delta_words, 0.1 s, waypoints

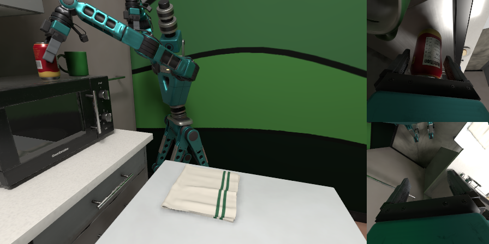R -262 -103 1164, 0 100 0, 45 0 -89, 94. L -478 5 735, -37 86 -34, 67 0 -75, 86. Camera 1259, 0 31 95, 100 0 0

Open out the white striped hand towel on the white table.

R right 0 L right 9 up 20 away 8 tipaway 0
